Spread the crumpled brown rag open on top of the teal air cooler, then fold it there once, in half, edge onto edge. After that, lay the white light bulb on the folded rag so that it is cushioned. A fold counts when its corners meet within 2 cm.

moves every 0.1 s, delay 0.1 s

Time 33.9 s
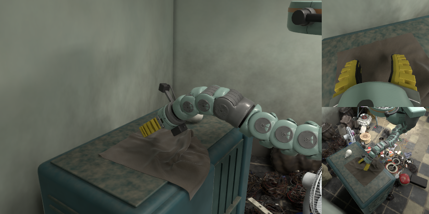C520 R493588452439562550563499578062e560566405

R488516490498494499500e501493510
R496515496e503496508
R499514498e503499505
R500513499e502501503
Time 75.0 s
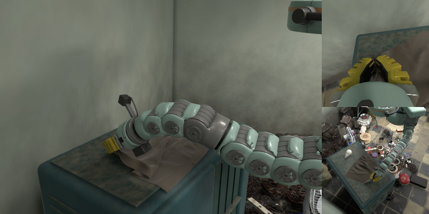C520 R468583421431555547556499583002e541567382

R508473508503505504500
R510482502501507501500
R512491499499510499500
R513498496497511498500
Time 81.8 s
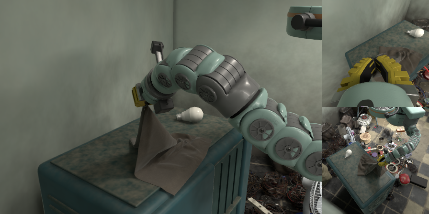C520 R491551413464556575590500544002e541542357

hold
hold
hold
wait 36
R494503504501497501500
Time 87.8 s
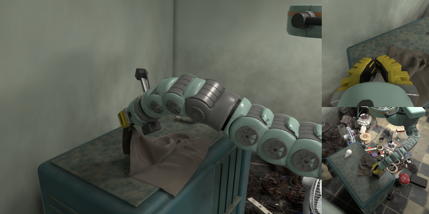C520 R480568421453557567582501557002e540549366

R512504492495511497500e495499493
R512504493495511497500
R512506492495512497500
R510505493495512498500
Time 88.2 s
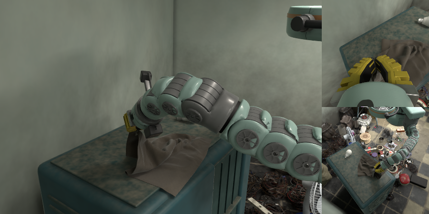C520 R486570417468564570591501541002e538549362

R510506493495511498500
R509506494495511498500
R509508495495512498500
R508508495495511499500
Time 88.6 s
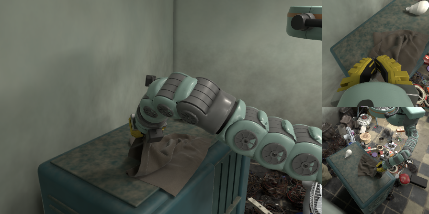C520 R490573414480569569596500527002e536548361

R509510495494511499500
R508511495494511499500
R507510495495511500500
R508509494495511500500
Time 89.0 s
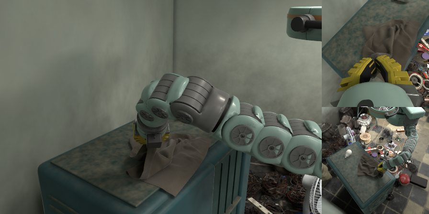C520 R493577412492575566599501511002e534546361

R508510495494511499500
R507510495494511499500
R507509496494511500500
R506510496495511500500
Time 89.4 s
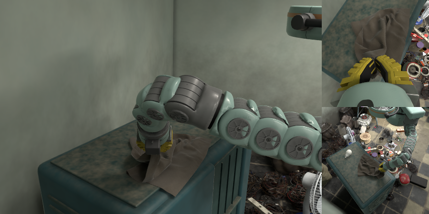C520 R496581410503579561600500494002e532544363

R506511496495511500500
R505510496495510501500
R505509497495509501500
R504510498494509501500
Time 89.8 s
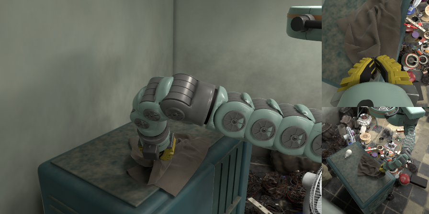C520 R499585408512584554598500478002e531542366

R504510498495509501500
R503509498496509501500
R503507497496507501500
R502504499497504501500
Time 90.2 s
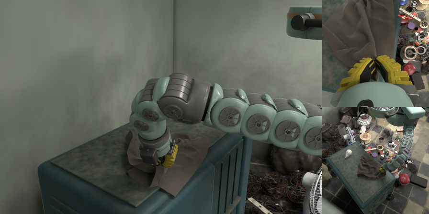C520 R501589407518587545593500464002e530542371

R501501499
hold
R500500500
hold
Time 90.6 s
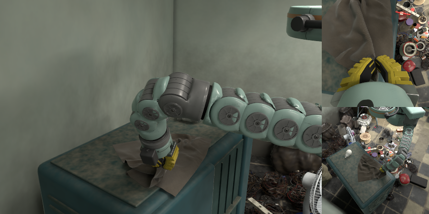C520 R501590407518588543592500462002e530542372

hold
hold
hold
hold
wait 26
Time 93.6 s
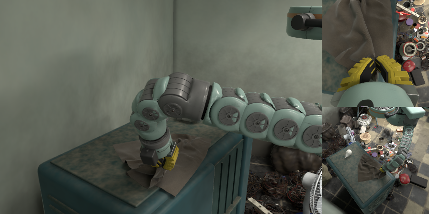C520 R501590407518588543593500462001e530542372

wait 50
R502501493
R504503487e503498481
R506505482e503491481
R505506481
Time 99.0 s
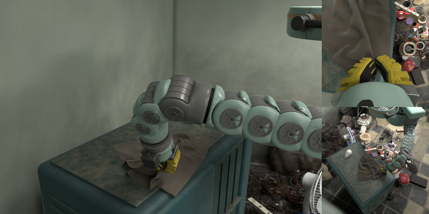C520 R502591403518589543592499462002e531542368

R502507483
R501509485499500500500
R499509488498500501500
R498509488498500501500
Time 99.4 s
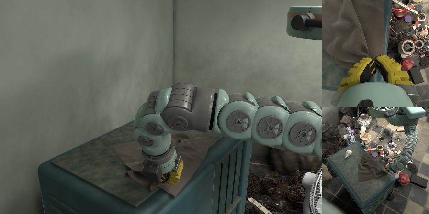C520 R503595396518589542593499462001e532542362

R499506492
hold
hold
hold
hold
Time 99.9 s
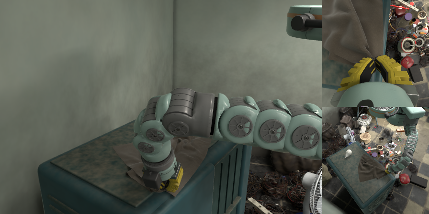C520 R503597393517590541593500462001e532543360

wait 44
R500500500500500500531
hold
hold
hold
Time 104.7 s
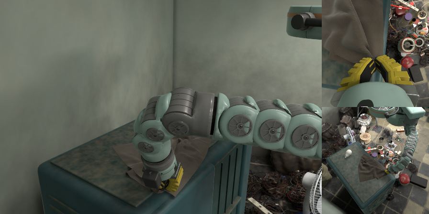C520 R503596393517590541593500462008e532543360

hold
hold
hold
hold
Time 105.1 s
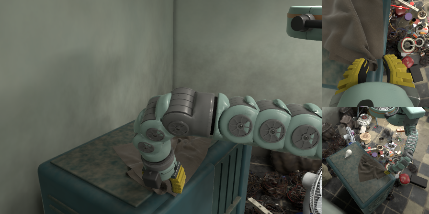C520 R503596393517590541593500462034e532543360

R500499499
R503496494e503505492
R504492490501498500500e507504484
R503487494505494499500
R498481502508490498500
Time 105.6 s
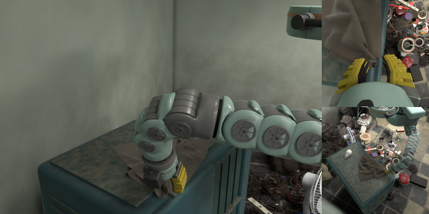C520 R504594391516589542593500464034e534543355

R495477506510487497500
R495475508511486497500
R495477511512485497500
R495480516511484498500
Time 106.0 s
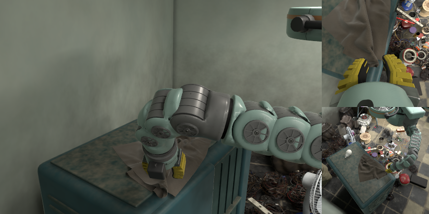C520 R502584393509581557599501483034e536541350

R494485527510484500500
R493490536508483501500
R493493542507482502500
R493494543507482502500
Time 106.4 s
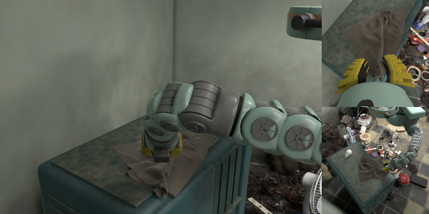C520 R499579406494573568600501508034e540541354

R492494543507482503500
R492494544507482503500
R492495544507482503500
R493495544507482503500
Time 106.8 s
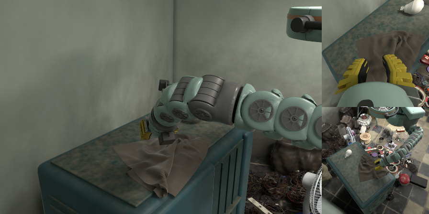C520 R496576422476567570595502531034e543540363

R493494543507482503500
R493494540507482503500
R495496532505486502500
R496497522504491502500
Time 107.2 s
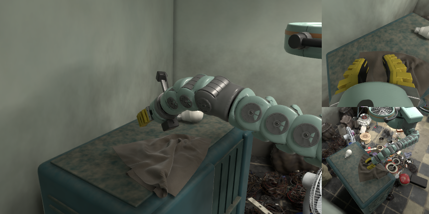C520 R493574440456559568584500554034e545547377

R498500510502495502500
R500501503e510550528
Re509549526
Re508549525
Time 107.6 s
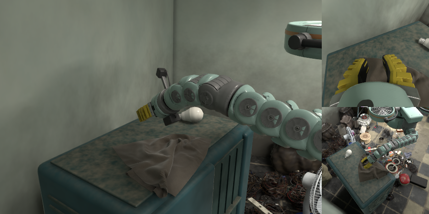C520 R492573446449556566579499561034e547547382

R499500501
hold
R501501502499500499493
R503506507498501499500e499506506
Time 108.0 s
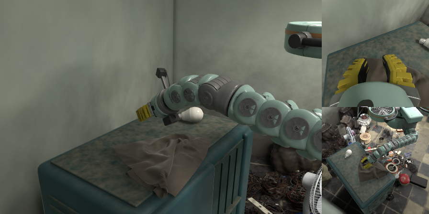C520 R491573446449556566579500561034e547547382

R506513514497502498482e499512511
R510522521496504497500
R512527526494504496479e499516525
R511530525492502494500e499517529
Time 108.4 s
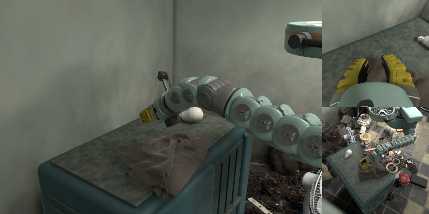C520 R494579452453560565581500559026e546550387

R509531521492501494500
R505525514493500496500
R502519507495499497500
R501515503
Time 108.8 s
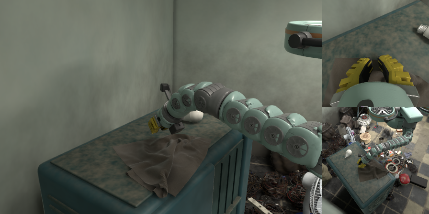C520 R498591461460570559582499557013e546555399

R501513501499500500500
R500513500
R500512500
hold
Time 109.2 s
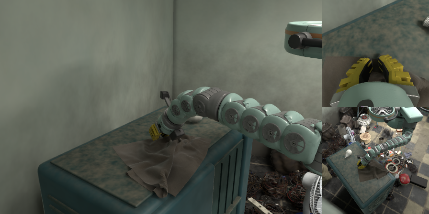C520 R498597462461572557582499557013e546557401

hold
R501502500
R502502505501501501500
R503501510503502502500
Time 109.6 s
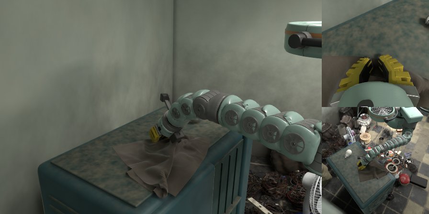C520 R498599462460572557582500557014e546558401

R504502514504503502500
R504502515504503502500
R504502515504503502500
R505502515504504502500
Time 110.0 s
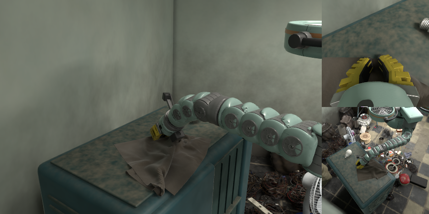C520 R499599467460568562584500554014e547560403

R505502515504504502500
R504502514505503502500
R505502514505503502500e504517507
R505502513504503502500e503515507
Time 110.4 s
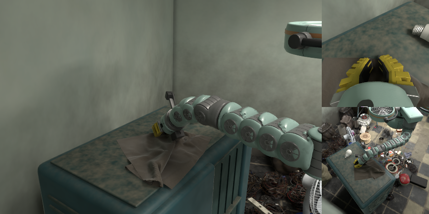C520 R501599474462561569587499549014e548566407

R503503508502502502500
hold
hold
R501493499502500501500
